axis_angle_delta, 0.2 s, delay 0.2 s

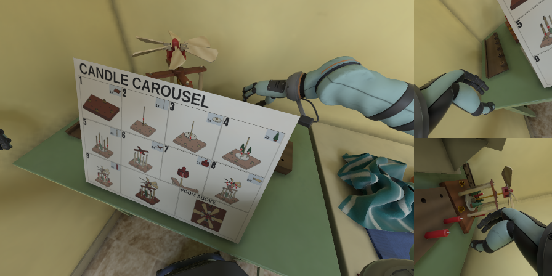R 572 -269 141, 52 -4 -85, 48 84 25, 27, tips 13 19 105, 20 59 106, 5 59 106. L 490 333 130, 0 0 -100, -100 7 0, 27, tips 12 -19 104, 20 -59 105, 5 -59 105. Base. Head -14 32. Camera 251 -22 392, 61 -21 -77, -23 -97 8

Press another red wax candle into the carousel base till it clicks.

right position: -1.9 0.3 -0.9; rotation: -0.67 -0.64 0.38 17.1; gripper: 2.7; thumb: -0.1 0.0 0.0; index: 0.0 0.1 0.0
left position: 0.0 0.0 0.0; gripper: 2.8; thumb: 0.0 0.1 0.0; index: 0.0 0.0 0.0; middle: 0.0 0.0 0.0
base: 0.0 0.0 0.0
head: 0.1 0.0
